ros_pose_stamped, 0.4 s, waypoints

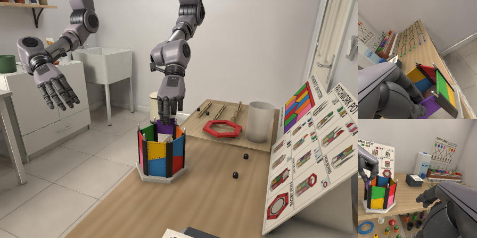R 350 12 183, -16 43 -89, 63 73 24, 96, tips 15 -12 123, 26 105 124, 5 106 125, -16 106 122, -40 102 103. L 268 300 138, 4 2 -100, -97 -22 -4, 0, tips 15 -40 125, 21 -54 126, 5 -54 125, -12 -43 56, -28 -40 51. Base. Camera 870 589 426, -85 -35 -39, -39 92 2
right_pose: {position: {x: 0.3495, y: 0.0121, z: 0.1825}, orientation: {x: -0.315, y: -0.918, z: -0.184, w: 0.153}}
right_gripper: {position: 0.0960}
right_thumb: {thumb_x: 0.0151, thumb_y: -0.0120, thumb_z: 0.1231}
right_index: {index_x: 0.0259, index_y: 0.1055, index_z: 0.1244}
right_middle: {middle_x: 0.0050, middle_y: 0.1062, middle_z: 0.1253}
right_ring: {ring_x: -0.0161, ring_y: 0.1062, ring_z: 0.1217}
right_little: {little_x: -0.0397, little_y: 0.1020, little_z: 0.1032}
left_pose: {position: {x: 0.2678, y: 0.3004, z: 0.1383}, orientation: {x: -0.782, y: 0.623, z: -0.010, w: 0.018}}
left_gripper: {position: 0.0000}
left_thumb: {thumb_x: 0.0149, thumb_y: -0.0402, thumb_z: 0.1248}
left_index: {index_x: 0.0210, index_y: -0.0538, index_z: 0.1262}
left_middle: {middle_x: 0.0050, middle_y: -0.0539, middle_z: 0.1250}
left_ring: {ring_x: -0.0118, ring_y: -0.0428, ring_z: 0.0558}
left_little: {little_x: -0.0277, little_y: -0.0401, little_z: 0.0510}
base: {forward: 0.0000, left: 0.0000, turn_left: 0.000}

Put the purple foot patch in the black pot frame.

right_pose: {position: {x: 0.3494, y: 0.0122, z: 0.1825}, orientation: {x: -0.315, y: -0.918, z: -0.184, w: 0.153}}
right_thumb: {thumb_x: 0.0150, thumb_y: -0.0119, thumb_z: 0.1231}
right_index: {index_x: 0.0259, index_y: 0.1054, index_z: 0.1244}
right_ring: {ring_x: -0.0161, ring_y: 0.1062, ring_z: 0.1218}
left_pose: {position: {x: 0.2678, y: 0.3009, z: 0.1290}, orientation: {x: -0.782, y: 0.623, z: -0.009, w: 0.018}}
left_thumb: {thumb_x: 0.0181, thumb_y: -0.0591, thumb_z: 0.1177}
left_index: {index_x: 0.0200, index_y: -0.0415, index_z: 0.1213}
left_middle: {middle_x: 0.0050, middle_y: -0.0466, middle_z: 0.1213}
left_ring: {ring_x: -0.0117, ring_y: -0.0428, ring_z: 0.0557}
left_little: {little_x: -0.0275, little_y: -0.0402, little_z: 0.0509}
base: {forward: -0.0001, left: 0.0000, turn_left: 0.000}
